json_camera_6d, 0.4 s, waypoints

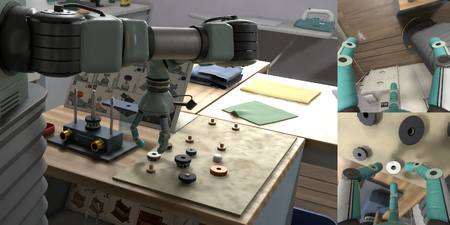R -38 82 1339, -6 94 33, -52 25 -82, 52, tips 0 -34 147, 29 17 147, -29 17 147. L -627 -201 1233, -7 94 32, 99 11 -12, 142, tips 0 82 147, 71 -41 147, -71 -41 147. Base. Camera 1429, 7 -94 -33
{"right": {"position": [-0.038, 0.082, 1.339], "rotation": [0.853, 0.223, -0.472, -0.518, 0.249, -0.819], "gripper": 0.052, "thumb": [0.000, -0.034, 0.147], "index": [0.029, 0.017, 0.147], "middle": [-0.029, 0.017, 0.147]}, "left": {"position": [-0.627, -0.201, 1.233], "rotation": [0.153, -0.311, 0.938, 0.986, 0.111, -0.124], "gripper": 0.142, "thumb": [0.000, 0.082, 0.147], "index": [0.071, -0.041, 0.147], "middle": [-0.071, -0.041, 0.147]}, "base": [0.000, 0.000, 0.000]}

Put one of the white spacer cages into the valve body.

{"right": {"position": [-0.041, 0.109, 1.349], "rotation": [0.853, 0.221, -0.472, -0.518, 0.248, -0.819], "gripper": 0.051, "thumb": [0.000, -0.034, 0.147], "index": [0.029, 0.017, 0.147], "middle": [-0.029, 0.017, 0.147]}, "left": {"position": [-0.627, -0.201, 1.233], "rotation": [0.153, -0.311, 0.938, 0.986, 0.110, -0.125], "gripper": 0.142, "thumb": [0.000, 0.082, 0.147], "index": [0.071, -0.041, 0.147], "middle": [-0.071, -0.041, 0.147]}, "base": [0.000, 0.000, 0.000]}
